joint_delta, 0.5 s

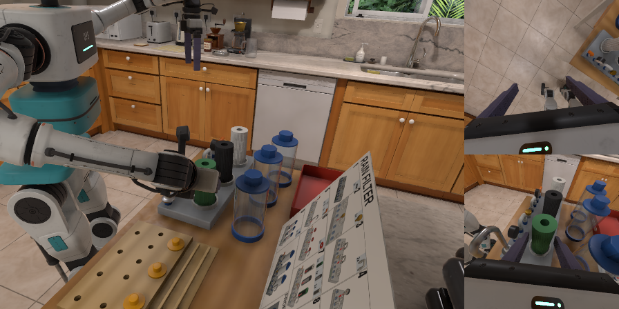R joints 70 80 -92 90 145 -53 -90, 467 -319 107, 28 75 -60, 94 -35 -1, 67. L joints 118 48 -101 96 -70 98 -120, 460 252 295, 0 0 -100, 21 -98 0, 128. Torso joints 395. Base. Camera 422 -960 536, 16 87 -47, 99 -15 5

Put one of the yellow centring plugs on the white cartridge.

R517553529482503417498500 B500500500
